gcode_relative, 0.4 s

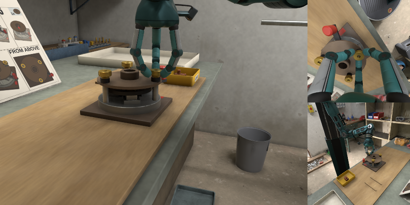R 366 232 114, 0 0 -100, -62 79 0, 24, tips 0 -20 153, 18 10 153, -17 10 153. Base. Camera 21 681 237, 58 -74 -34, -78 -62 2

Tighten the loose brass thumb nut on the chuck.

G91 G1 X0.0 Y0.0 Z0.0 A0.0 B0.0 C0.0 S37.0
M100 (thumb) 0.0 -6.6 -0.1
M100 (index) 5.7 4.0 -0.5
M100 (middle) -6.9 4.4 -0.1
